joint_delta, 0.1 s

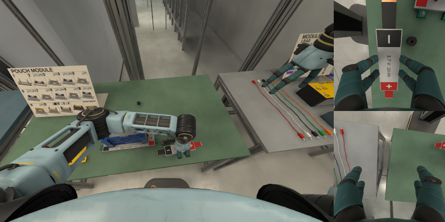R joints 90 73 -65 90 -90 115 92, 449 -441 340, 0 0 -100, -25 97 0, 112, tips 19 -66 131, 19 66 131, -19 66 131, -19 -66 131. L joints 61 7 -91 106 -119 93 109, 297 -66 70, 0 0 -100, 98 20 0, 40, tips 18 27 131, 19 -29 131, -19 -29 131, -19 28 131. Torso joints 782. Base. Head 0 54. Camera 126 -3 622, 58 0 -81, 0 -100 0

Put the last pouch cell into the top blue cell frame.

Rt500500500i500500500m500500500r500500500 L529560539572543536493485t500487497i500520495m500520495r500480494 B500500500
